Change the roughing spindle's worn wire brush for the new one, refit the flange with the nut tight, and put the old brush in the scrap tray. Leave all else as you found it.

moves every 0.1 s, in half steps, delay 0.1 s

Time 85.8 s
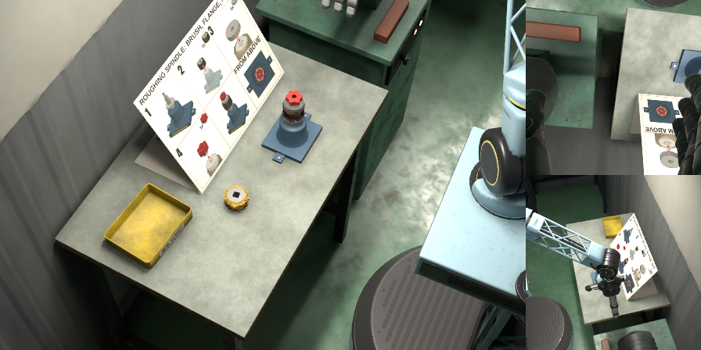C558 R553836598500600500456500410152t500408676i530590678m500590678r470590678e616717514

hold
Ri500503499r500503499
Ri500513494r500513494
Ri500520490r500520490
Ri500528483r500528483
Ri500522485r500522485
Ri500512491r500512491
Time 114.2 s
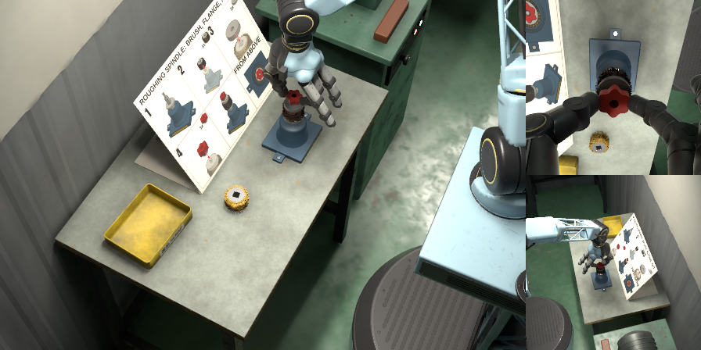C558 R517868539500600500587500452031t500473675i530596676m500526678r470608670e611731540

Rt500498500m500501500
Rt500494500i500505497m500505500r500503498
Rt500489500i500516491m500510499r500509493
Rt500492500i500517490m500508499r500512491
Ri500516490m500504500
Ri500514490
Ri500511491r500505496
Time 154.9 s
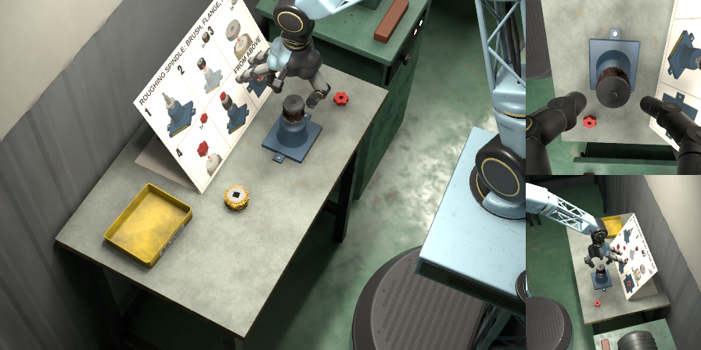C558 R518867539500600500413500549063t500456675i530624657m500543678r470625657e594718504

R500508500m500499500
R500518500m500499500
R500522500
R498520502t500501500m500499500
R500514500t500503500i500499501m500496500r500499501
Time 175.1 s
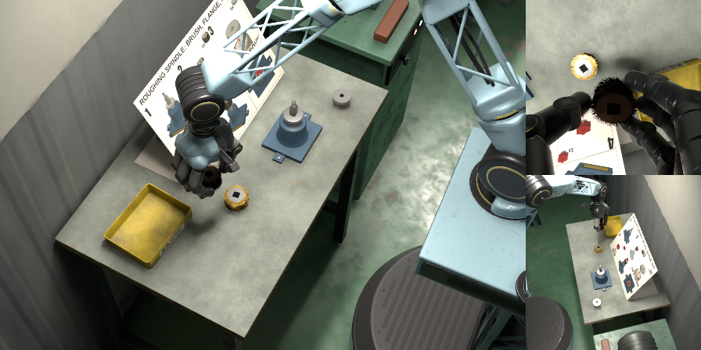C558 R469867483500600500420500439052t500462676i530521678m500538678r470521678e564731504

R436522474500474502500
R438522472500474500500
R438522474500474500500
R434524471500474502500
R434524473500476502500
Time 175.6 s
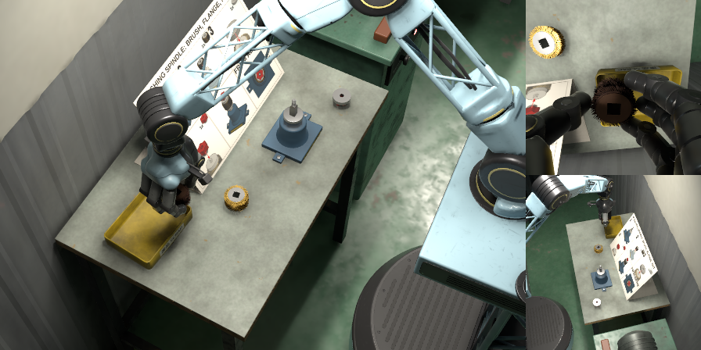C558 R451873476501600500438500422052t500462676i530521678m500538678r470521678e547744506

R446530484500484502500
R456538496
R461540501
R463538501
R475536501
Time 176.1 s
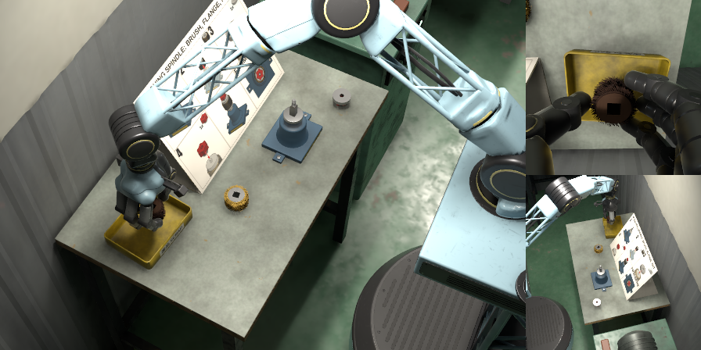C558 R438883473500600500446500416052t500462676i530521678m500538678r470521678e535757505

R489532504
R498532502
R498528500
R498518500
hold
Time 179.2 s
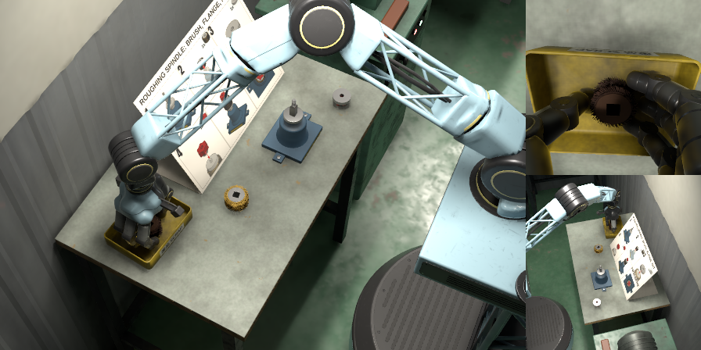C558 R435903473500600500445499416059t500458676i530524678m500540678r470524678e526769506

Rt500489500i500521499m500510500r500521499
Rt500494500i500515500m500507500r500516500
Rt500498500m500503500r500509500
R500496500i500504500r500504500
R500482502t500501500m500499500
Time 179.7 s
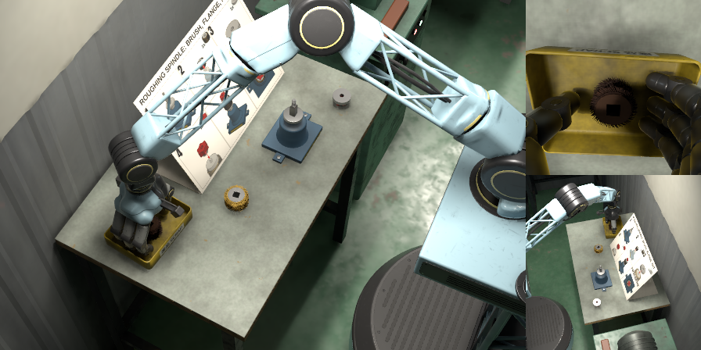C558 R435903473500600500446500416079t500449676i530545678m500550678r470546678e526769506

R500468502i500502500r500502500
R502458502t500502500m500498500
R500456500t500501500i500502500m500499500r500502500
R498458498m500499500
R498462498
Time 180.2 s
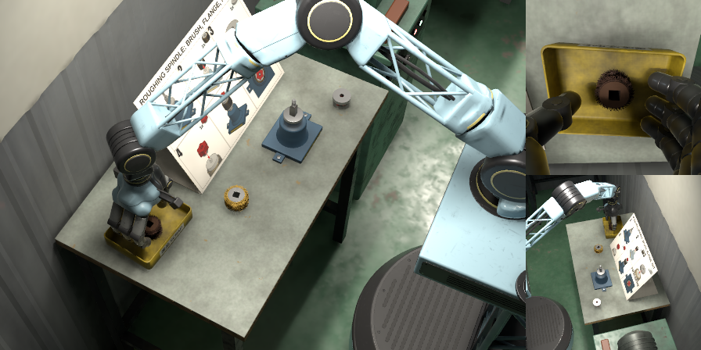C558 R435894474499600500446499416076t500450676i530548678m500549678r470548678e529765506

R500474500
hold
hold
hold
R523484496502514500500t500499500i500501500m500501500r500501500
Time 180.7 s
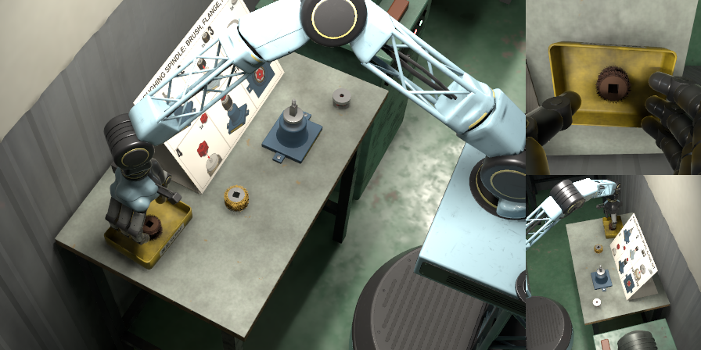C558 R435889474500600500446499416076t500450676i530548678m500549678r470548678e530762505

R544472494502528500500
R556476496500534500500
R556494505498534498500
R553502508498534498500
R554500506500536500500
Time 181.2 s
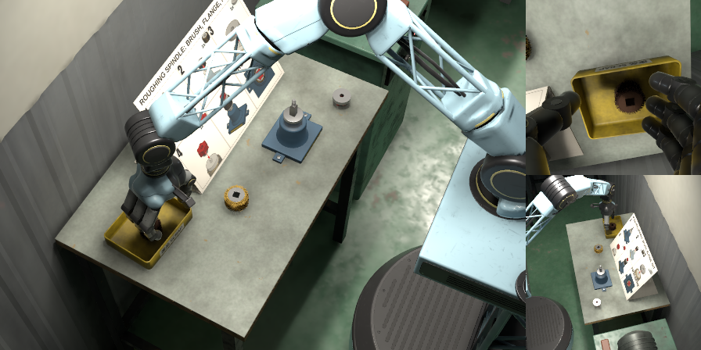C558 R447886473500600500425500433077t500449676i530549678m500550678r470549678e537753503

R553498508500536500500e532466494
R553498508500534498500e531468496
R555498510500534498500
R553500510500536498500
R546502517500534500500
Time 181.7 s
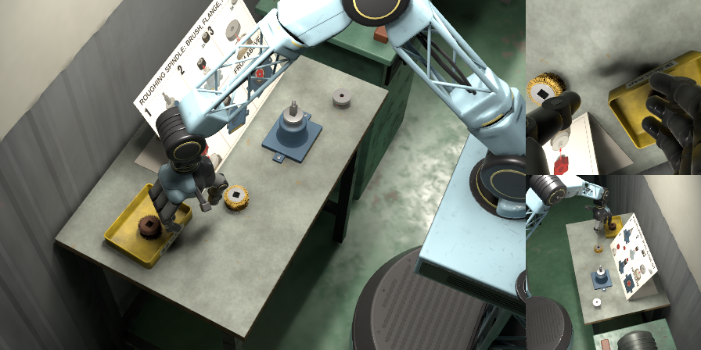C558 R461886476500600500408500462077t500449676i530549678m500550678r470549678e546743500

R538504524500532500500
R534502527498530500500
R534504527498530498500
R533506529500532498500
R534506527500532500500
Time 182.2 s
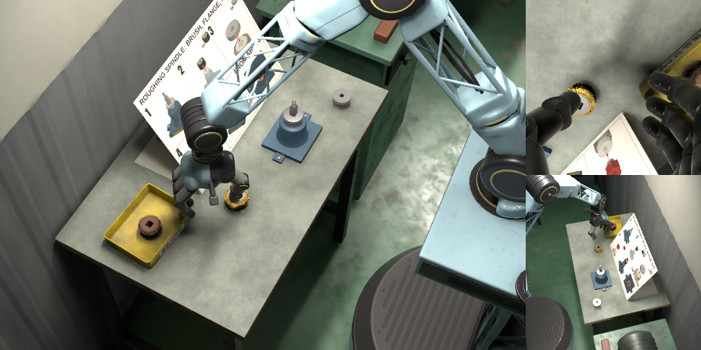C558 R472887482500600500400500491077t500449676i530549678m500550678r470549678e552737499

R532506526500530500500
R534506527500530498500
R534506527500530498500
R530504526500530500500
R522510523500522500500
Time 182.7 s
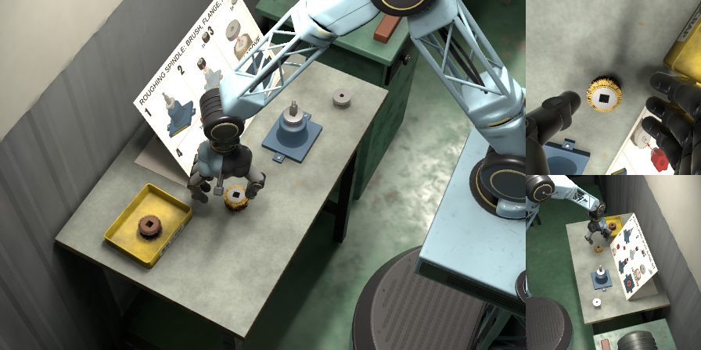C558 R480888489500600500402500521077t500449676i530549678m500550678r470549678e557734497

R513520515500512500500
R510526512500510500500
R510522512500508500500
R505512507502504500500
R502504502
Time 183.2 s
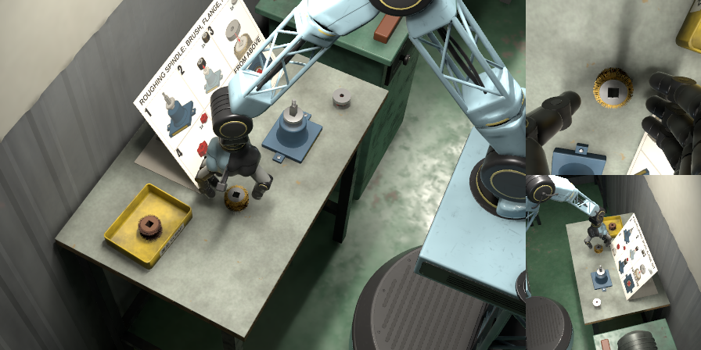C558 R484894493500600500405500532077t500449676i530549678m500550678r470549678e556734498

R500500500500500500500
hold
hold
R500512500m500499500
R500524500t500501500i500499500r500499500
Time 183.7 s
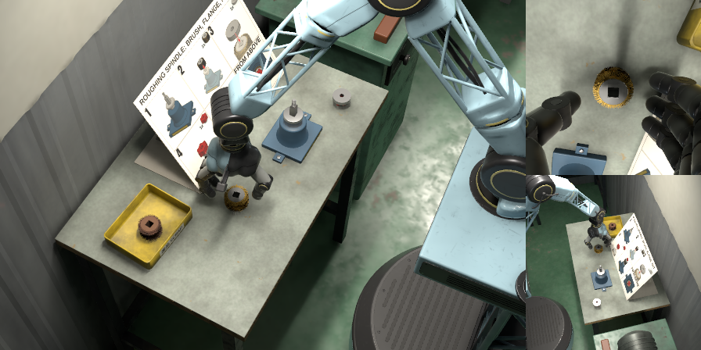C558 R484894493500600500405500532077t500449676i530549678m500550678r470549678e556734498

R500530500
R501528496m500498500
R499526496t500503500i500499500r500499500
R498526498t500501500
R500516500
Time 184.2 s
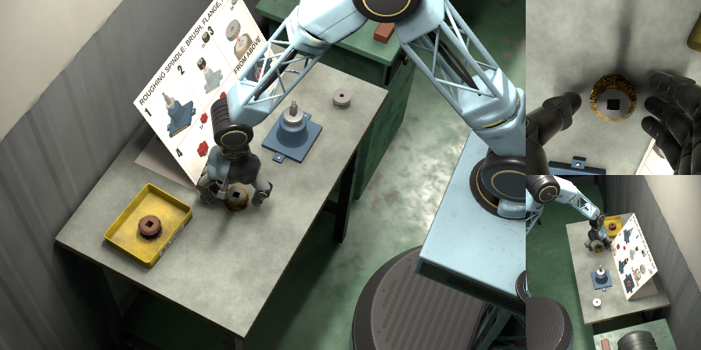C558 R484902492500600500405500532074t500450676i530548678m500548678r470548678e551738498

hold
R500498500
Rt500503500i500497500m500497500r500497500
Rt500505500i500495500m500495500r500495500
Ri500495500m500495500r500495500
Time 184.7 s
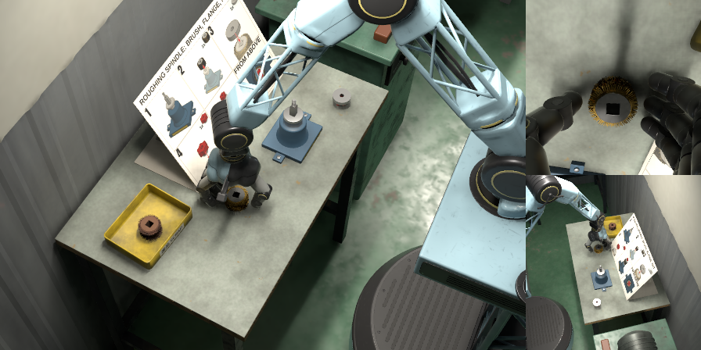C558 R484903492500600500405500532072t500451676i530547678m500546678r470547678e550739498

Rt500505500i500495500m500495500r500495500
Rt500505500i500495500m500495500r500495500
Rt500505500i500495500m500495500r500495500
Rt500505500i500495500m500495500r500495500
Rt500505500i500495500m500495500r500495500
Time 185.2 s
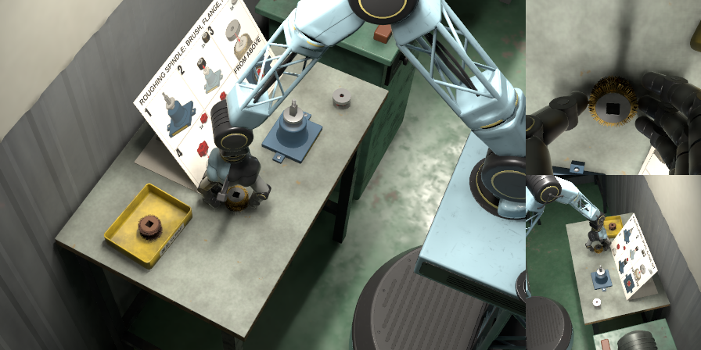C558 R484903492500600500405500532058t500458676i530539678m500539678r470539678e550739498

Rt500501500i500495500m500499500r500495500
Ri500495500r500495500
Ri500495500r500495500
Ri500495500r500495500
Ri500495500r500495500
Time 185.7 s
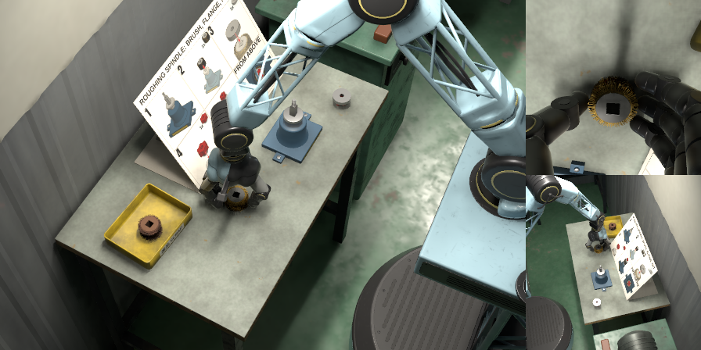C558 R484903492500600500405500532056t500459676i530532678m500538678r470532678e550739498

Ri500495500r500495500
Ri500495500r500495500
Ri500495500r500495500
Ri500495500r500495500
Ri500495500r500495500
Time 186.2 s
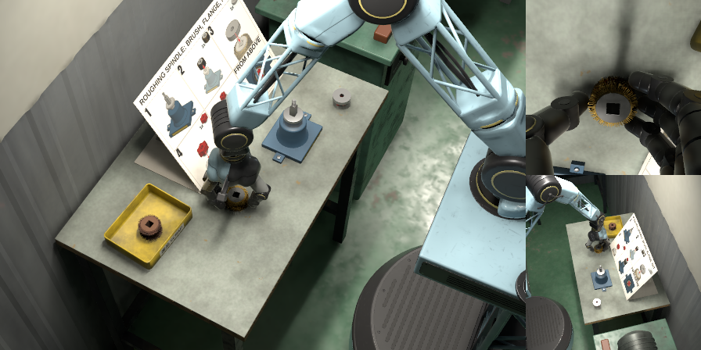C558 R484903492500600500405500532056t500459676i530525678m500538678r470525678e550739498

Ri500495500r500499500
Ri500495500
Ri500499500r500499500
Rt500508498i500497499m500496499r500494498
Rt500516496i500494497m500492498r500491497
Rt500521494i500491496m500489497r500488496
Rt500520495m500489498
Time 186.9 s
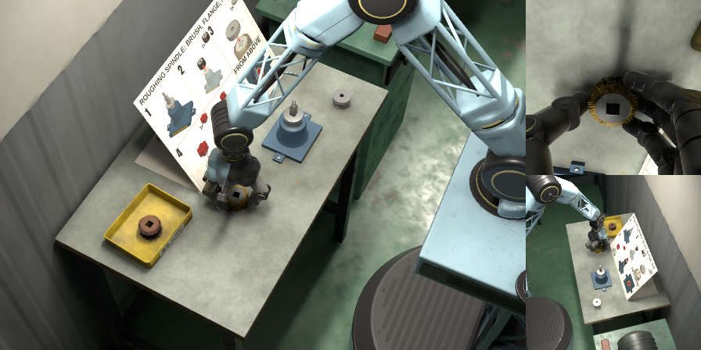C558 R484903492500600500405500532053t500461676i530520678m500537678r470522678e550739498

Ri500492497
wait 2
R500486502
R502468502
R505446505500502500500
R509430508e550466503
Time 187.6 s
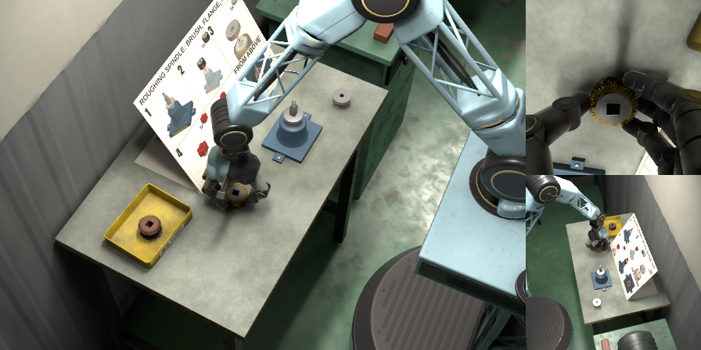C558 R484900493500600500405500532052t500461675i530519677m500537678r470522678e552737498

R509424508500502500500
R510426512
R517434519500504498500
R525440531500506498500
R529442538498506500500
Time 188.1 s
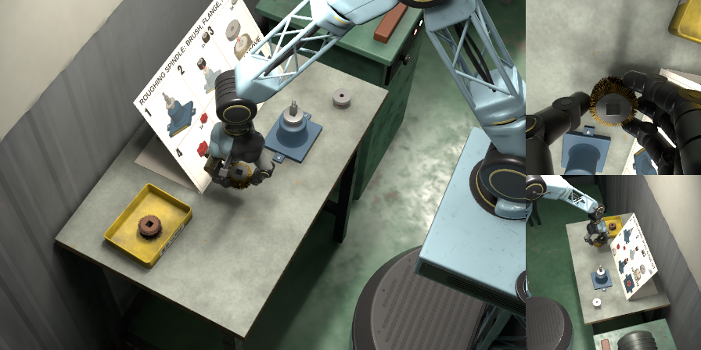C558 R487881496500600500406500535052t500462675i530519677m500537678r470522678e566728497

R531442541498506500500
R529442540500506498500
R529444542500506498500
R534456547500506500500
R541472555500506500500
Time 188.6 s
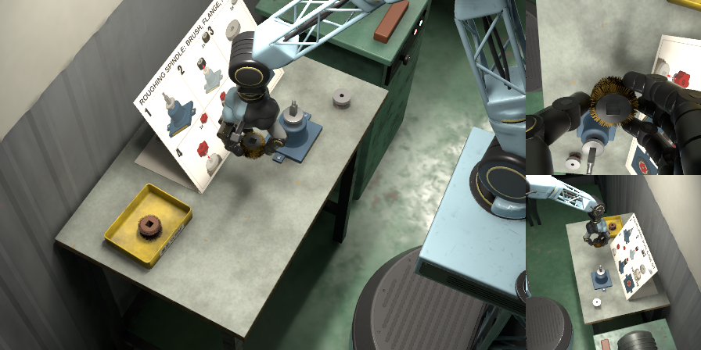C558 R494866507500600500408500540052t500462675i530519677m500537678r470522678e581720496

R540480557
R540482558500504498500
R542482559500506498500
R540482557
R534490547500504500500
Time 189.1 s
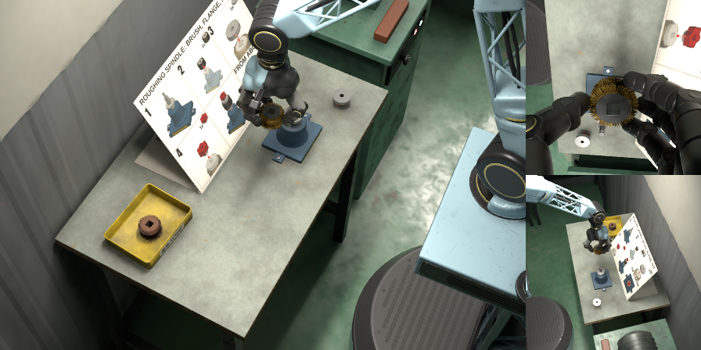C558 R506860522500600500410500544052t500462675i530519677m500537678r470522678e591717496

R527500538500504500500
R524504533500504498500
R524502533502504498500
R524500533
R524500533500504500500
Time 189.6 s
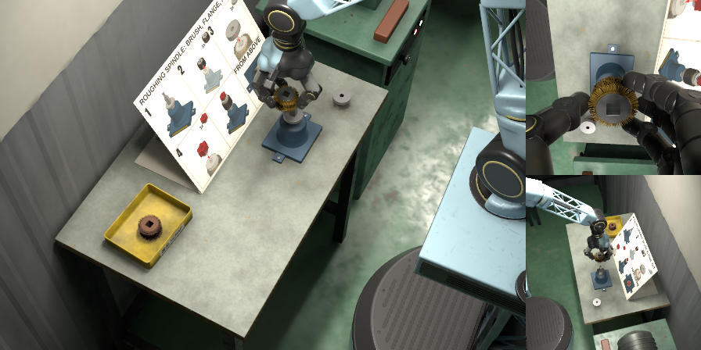C558 R513859533500600500412500548052t500462675i530519677m500537678r470522678e595716497

R516504523
R508506512
R505508507
R505508507
R503510505
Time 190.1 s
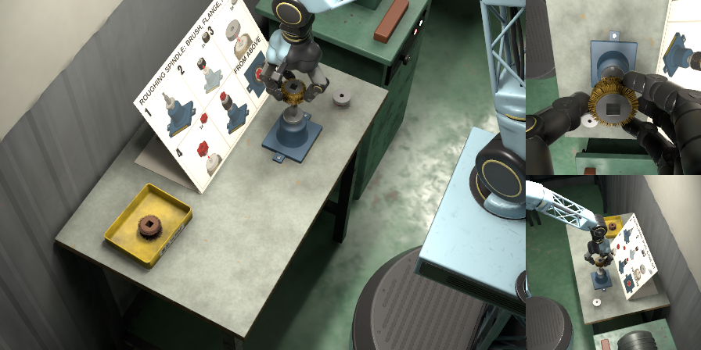C558 R517861538500600500413500549052t500462675i530519677m500537678r470522678e596716499

R502512502
R500508500
hold
hold
R500500498
R500504498
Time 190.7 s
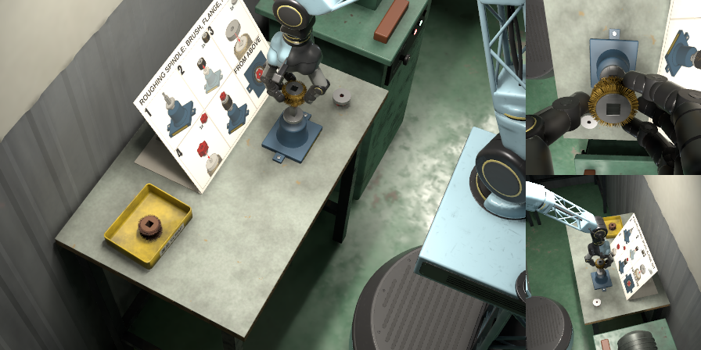C558 R518863539500600500413500549052t500462675i530519677m500537678r470522678e594717500

R500504498
R500504498
R500508500
R500512500
R500514500
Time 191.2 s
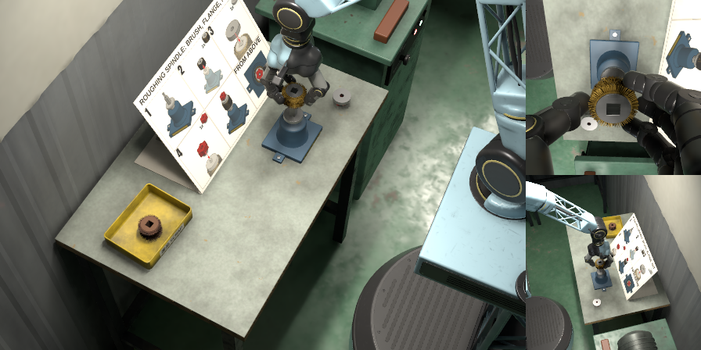C558 R518865538500600500413500549052t500462675i530519677m500537678r470522678e594717501

R500514500
R500514500
R500514500
R500508498
hold
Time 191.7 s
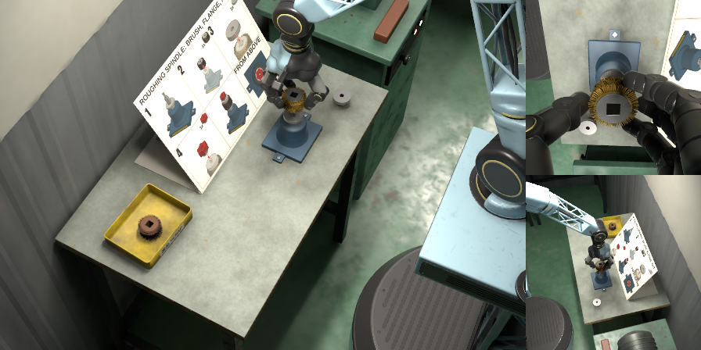C558 R517869538500600500413500549052t500462675i530519677m500537678r470522678e591718503

R500498500
hold
hold
R502502500
R502504500
R500506500
